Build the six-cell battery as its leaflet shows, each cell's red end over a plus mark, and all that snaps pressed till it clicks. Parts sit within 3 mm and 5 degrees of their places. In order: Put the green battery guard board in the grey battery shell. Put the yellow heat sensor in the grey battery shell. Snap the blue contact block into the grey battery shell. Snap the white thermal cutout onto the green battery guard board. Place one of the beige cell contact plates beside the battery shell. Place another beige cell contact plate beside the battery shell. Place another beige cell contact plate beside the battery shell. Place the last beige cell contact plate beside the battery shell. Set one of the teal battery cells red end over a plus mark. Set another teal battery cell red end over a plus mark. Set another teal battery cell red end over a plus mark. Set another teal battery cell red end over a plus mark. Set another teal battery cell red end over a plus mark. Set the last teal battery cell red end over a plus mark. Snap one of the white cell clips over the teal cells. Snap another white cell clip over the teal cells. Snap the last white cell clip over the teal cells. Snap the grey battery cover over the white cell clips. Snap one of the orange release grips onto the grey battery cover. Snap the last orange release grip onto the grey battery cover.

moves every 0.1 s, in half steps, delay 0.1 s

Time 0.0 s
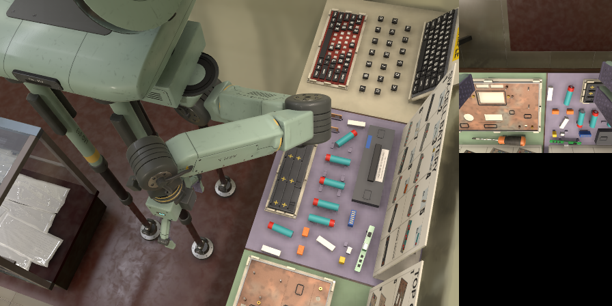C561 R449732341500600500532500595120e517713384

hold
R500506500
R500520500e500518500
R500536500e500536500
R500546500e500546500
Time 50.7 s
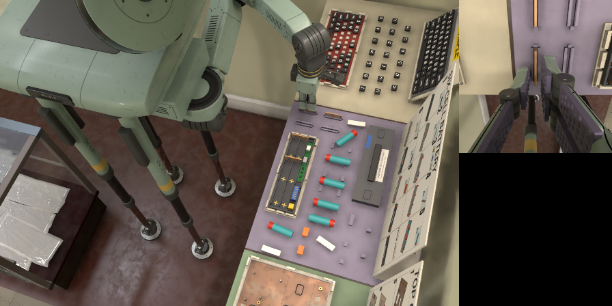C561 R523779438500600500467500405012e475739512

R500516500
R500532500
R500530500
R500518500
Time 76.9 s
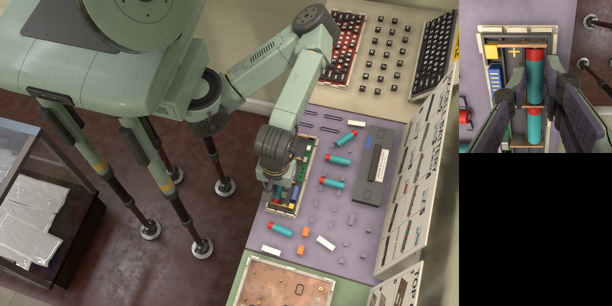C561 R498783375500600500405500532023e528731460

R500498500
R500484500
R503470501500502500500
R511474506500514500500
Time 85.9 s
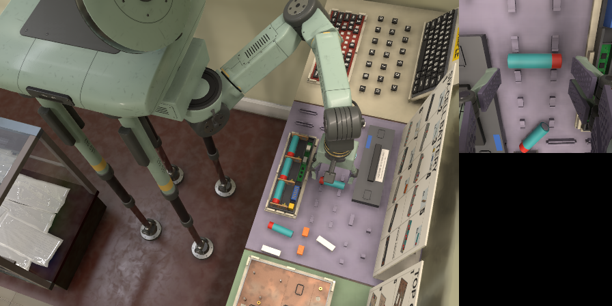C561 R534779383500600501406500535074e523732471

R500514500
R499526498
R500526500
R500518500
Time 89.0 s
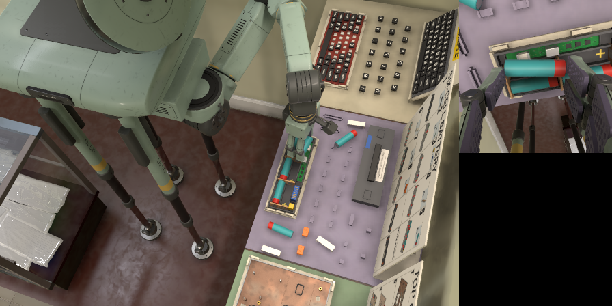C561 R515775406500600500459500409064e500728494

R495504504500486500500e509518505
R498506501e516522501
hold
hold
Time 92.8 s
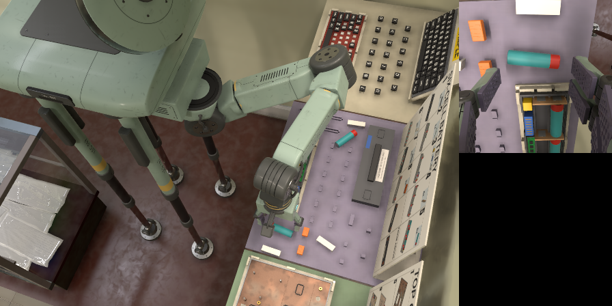C561 R498778352500600501408500539074e536737431

hold
hold
hold
R498516501
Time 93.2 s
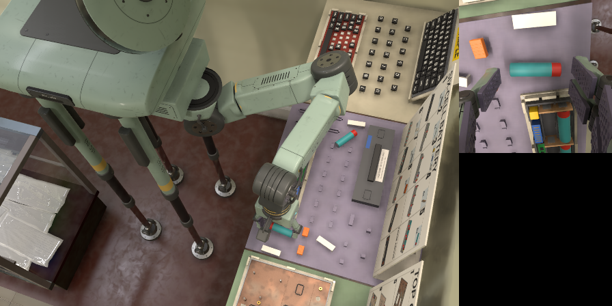C561 R498779350500600500411500545074e536738429

R497530499
R500528500
R500518500
R500510500
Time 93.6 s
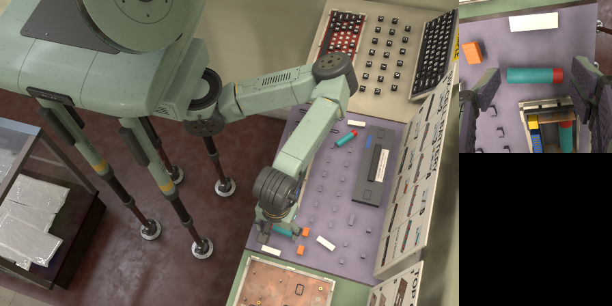C561 R498784350500600500411500545074e537741429

hold
R500500500
hold
R500500500500500500484
hold
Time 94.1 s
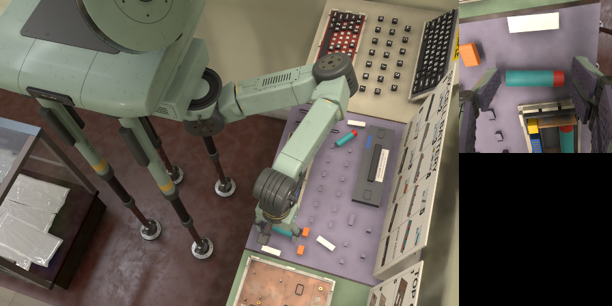C561 R498785350500600500411500545074e537741429

hold
hold
hold
hold
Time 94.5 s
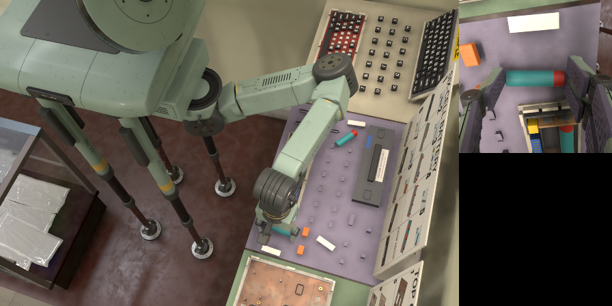C561 R498785350500600500411500545064e537741429

R500496500500500500493
R500480500500500500504
R501464502500498500500
R501458506500490500500
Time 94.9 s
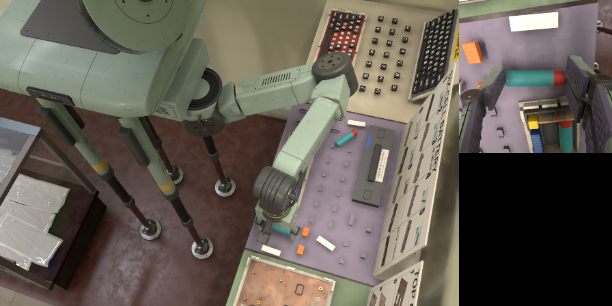C561 R498782350500600500411500545064e537740429

R507460515500476500500
R511476530500454500500
R516492545500436500500
R520500559500426500500
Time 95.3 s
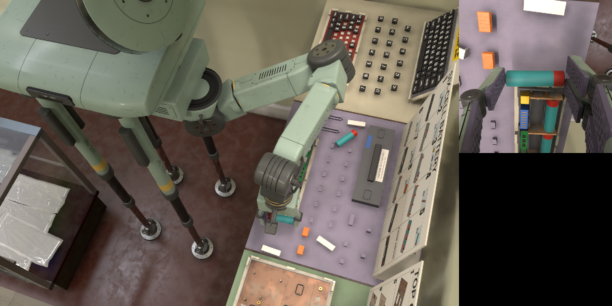C561 R500775356500600500401500513064e534733438

R524500568500420500500
R529500577500416500500e470482599
R529500579501416502500e463484598
R529500577503414501500e472506588
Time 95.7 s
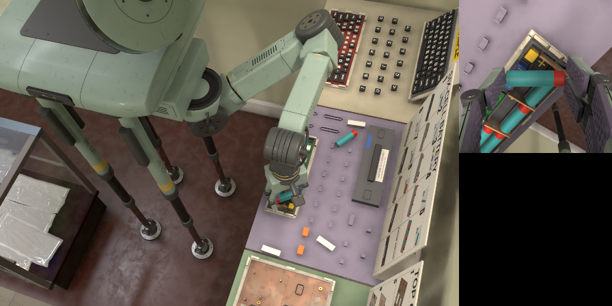C561 R505775370500600499408500460064e529730454

R525500574503416501500e472514579
R523500564502420499500e462498572
R519498551502430499500
R511500534500448500500
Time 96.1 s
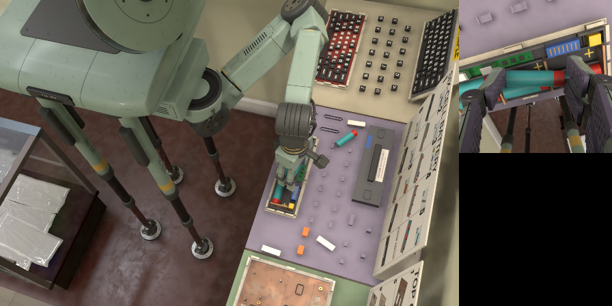C561 R510775385500600500448500414064e521730472

R507504521500466500500
R504506509500484500500e497504508
Re510514498
R500502500
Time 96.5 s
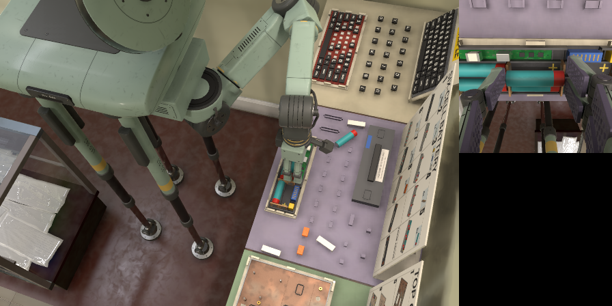C561 R511776389500600500468500405064e517730479

R500502500
hold
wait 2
R499500498
R497502499
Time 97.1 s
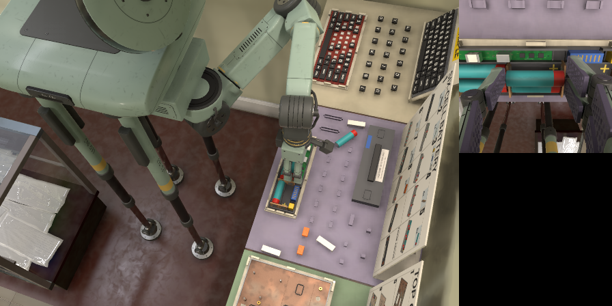C561 R511776389500600500468500405064e517730479

R498506501
R500510500
R500512500501500502500
R500512500
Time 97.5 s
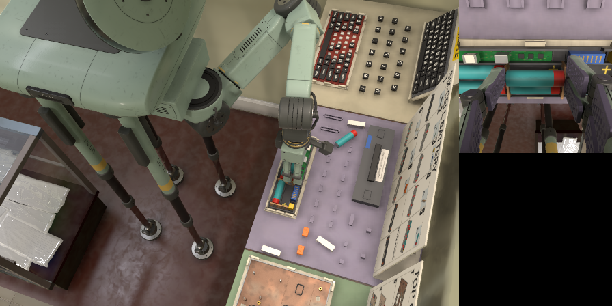C561 R511778389500600500468500405064e518731479

R500510500
R500510500
hold
R500502500
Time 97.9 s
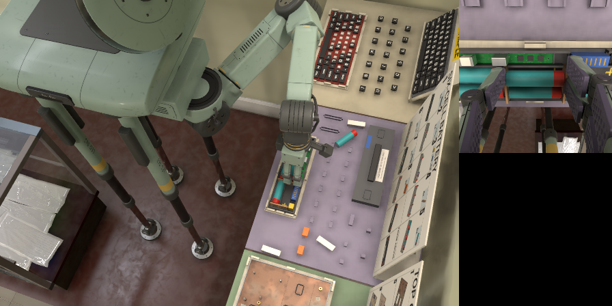C561 R511780389499600500468500405064e518731479

hold
hold
R500500500500500500514
R500500500500500500506
hold
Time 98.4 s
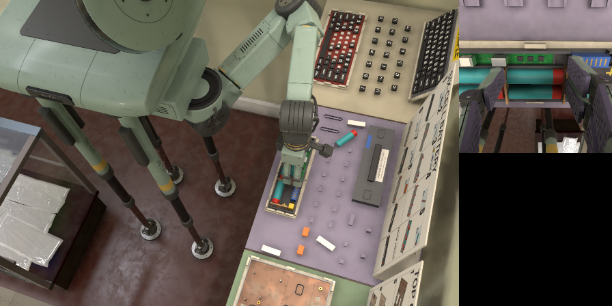C561 R511781389499600500468500405070e518731479

hold
R500494500
R500482500
R506480504500504500500
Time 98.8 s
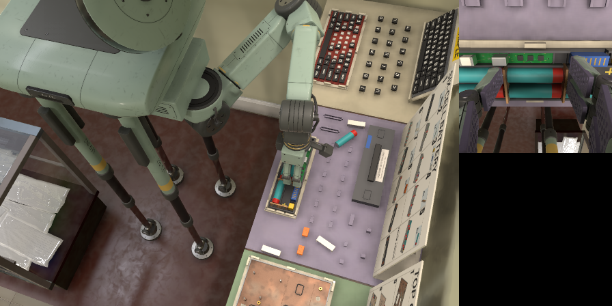C561 R511779389499600500468500405070e518731479

R518490511500508500500
R540500526500518500504
R567500540500530500500
R585500551500542500500e490540535
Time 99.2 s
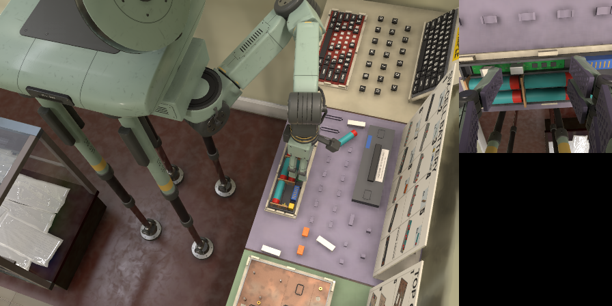C561 R520777395499600500455499411074e517737483

R595502558502552499500e474516540
R595502560501554497500e472506535
R593504559501548497500e474502529
R576508547499536498500e479496521
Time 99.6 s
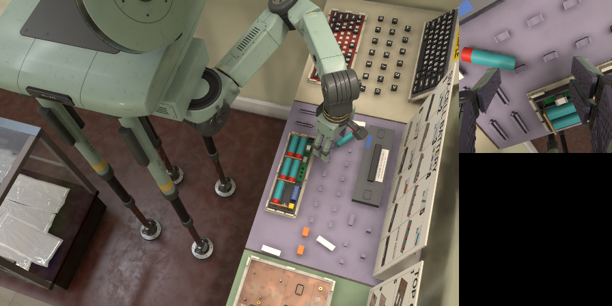C561 R537778406499600500427499431074e513740489

R549508530499524498500e488500512
R528504518501514497500
R511502506
hold
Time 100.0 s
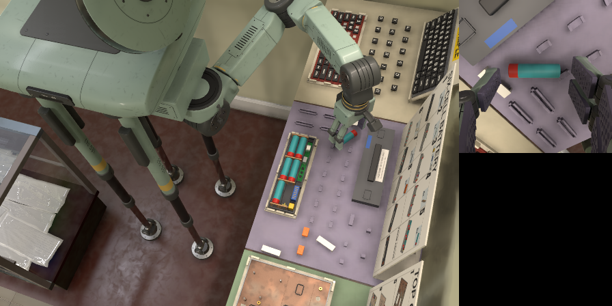C561 R547779412500600500418500443074e511741492

hold
hold
R500514500
R500528500500502500500
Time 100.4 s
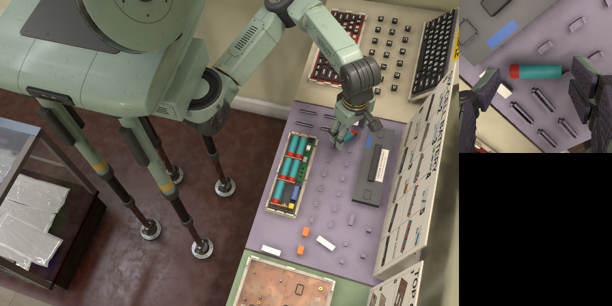C561 R547779412500600500418500443074e511740492

R500528500
R500518500
hold
R500502500
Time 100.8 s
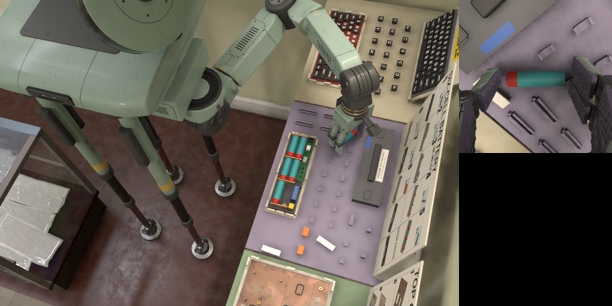C561 R547784412500600500417500444074e511743493

hold
hold
R500500500500500500484
hold
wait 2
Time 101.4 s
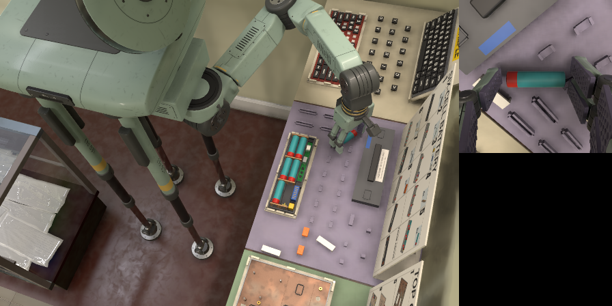C561 R547785412500600500417500444069e511743493

hold
hold
R500490500500500500493
R500472500500500500504
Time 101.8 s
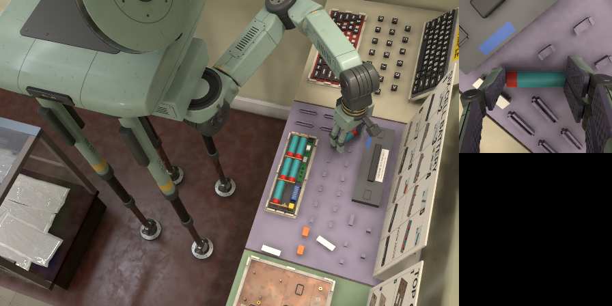C561 R547784412500600500417500444064e511743493

R497460497500506500500
R490456493500518500500
R483468486500538500500e504486489
R471484476500560500500e503482488
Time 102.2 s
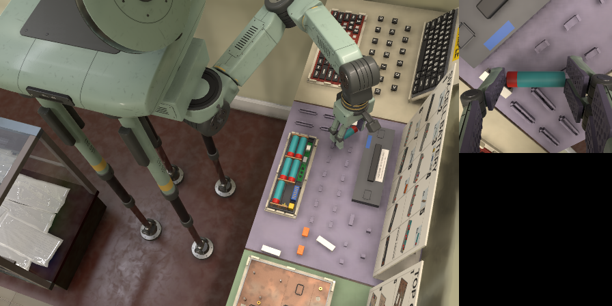C561 R546776411500600500412500453064e511739491

R460498465503576501500e514494483
R449500455500584500500e526508475
R440500450498588501500e519492474
R437500449501586502500e523490468
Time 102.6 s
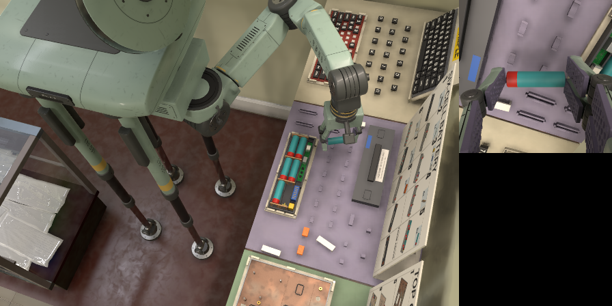C561 R536775403500600500401500510064e515738486

R437500448500586500500e536508457
R438502447498588501500e540516453
R439500449499586503500e528492454
R437500449501586502500e527488448
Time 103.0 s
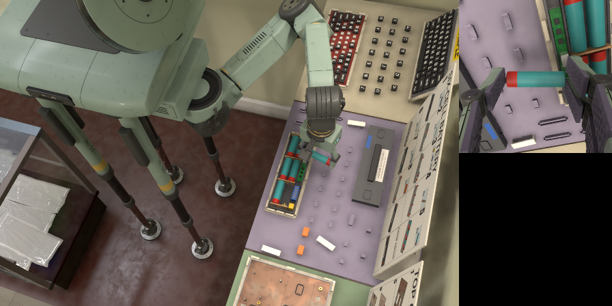C561 R524775393501600500423501563064e521739479

R438500451500586500500
R440500450498586501500
R446500454501584502500e526496437
R454500462501582502500e516488449
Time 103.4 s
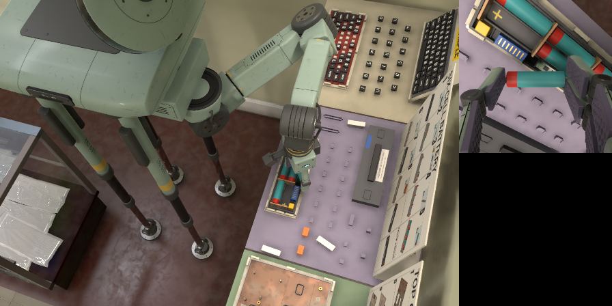C561 R509775380500600500487500599064e530738463

R466500474498566501500e515504460
R479502483498544501500
R489504490500526500500
R496504495
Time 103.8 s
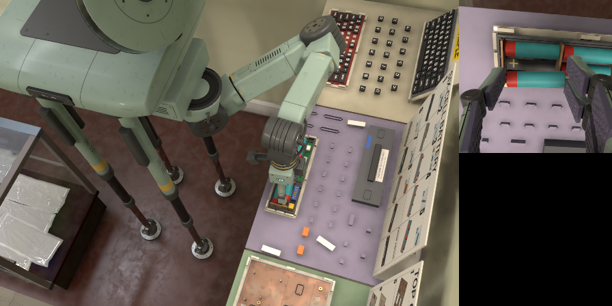C561 R503776374500600500530500595064e533739456

R500504500
hold
hold
R500500500
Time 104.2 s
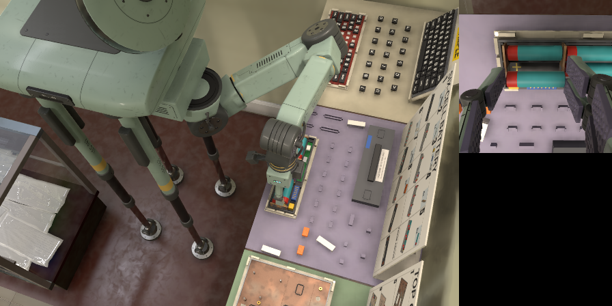C561 R502776374500600500532500595064e533740456

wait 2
R497502499
R497504499
R497508499
R500510500
R500512500
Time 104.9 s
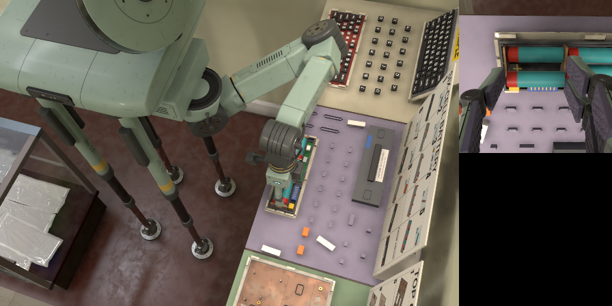C561 R502778374500600500532500595064e533740455

R500512500
R500510500
R500508500
hold
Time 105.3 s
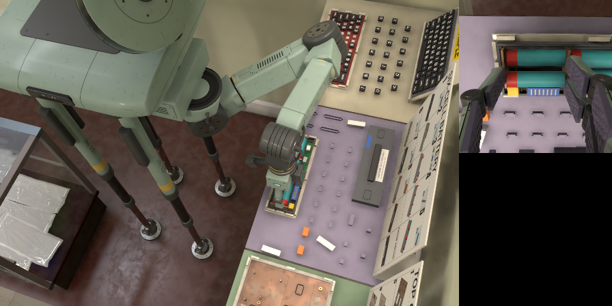C561 R502780374500600500532500595064e533742456

R500502500
hold
hold
R500500500501500502514
R500500500501500502506
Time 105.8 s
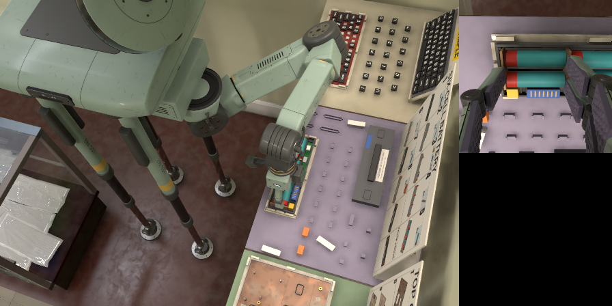C561 R502781374500600500532500595064e533742456

hold
hold
R500496500
R500486500
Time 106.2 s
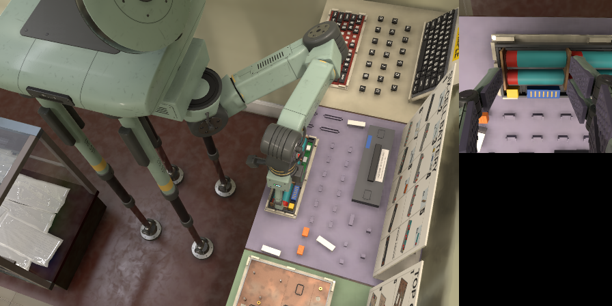C561 R502780374499600500532500595070e533742456

R503480497499498498500
R509488487499486498500
R521496473500468500486
R537500450500444500500
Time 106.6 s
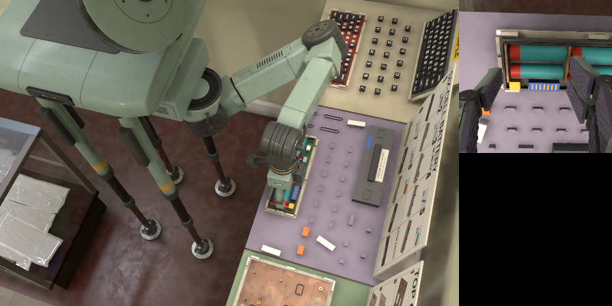C561 R503778372500600500524500597070e533738454

R552500430500424500500
R563500416500414500500
R565502416499412498500e505486434
R562506419499412498500e507498433
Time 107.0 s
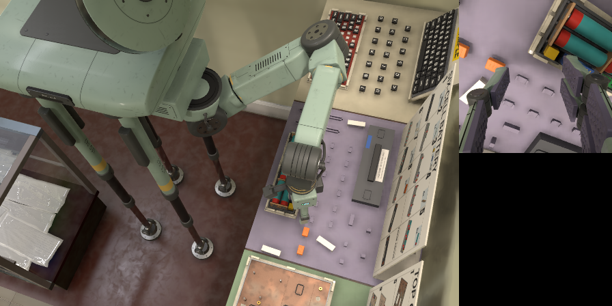C561 R515778357499600501468499595056e532731442

R554512429497422499500e508510441
R539512449497444497500e511520456
R523512470499466498500e508516474
R509506487499484498500e502504490
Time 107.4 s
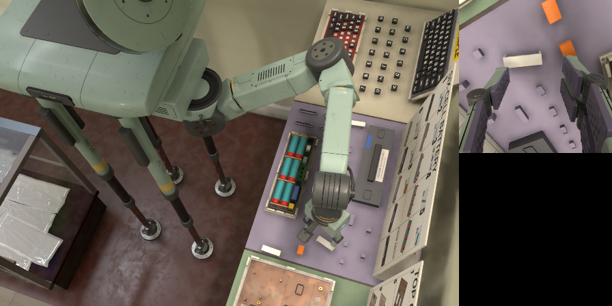C561 R526780344499600500426499568056e534734432

hold
hold
hold
R500514500
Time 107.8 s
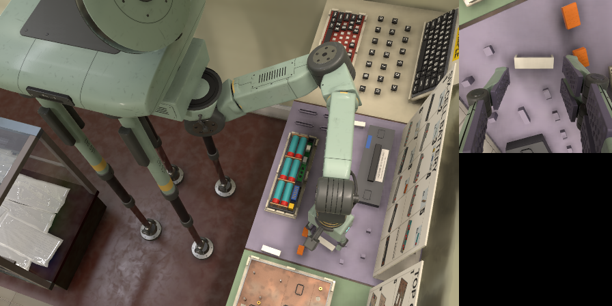C561 R526780343500600500423500564056e534734431

R502528499500498500500
R502528499
R502518499
R500508500
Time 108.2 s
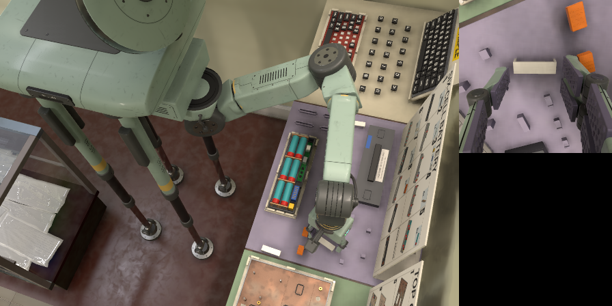C561 R526785343500600500423500563056e535736432

hold
hold
R500500500500500500481
hold
hold
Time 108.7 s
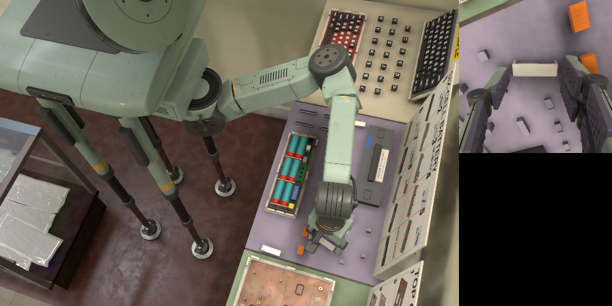C561 R527786343500600500423500563055e535736432

hold
hold
hold
R500496500
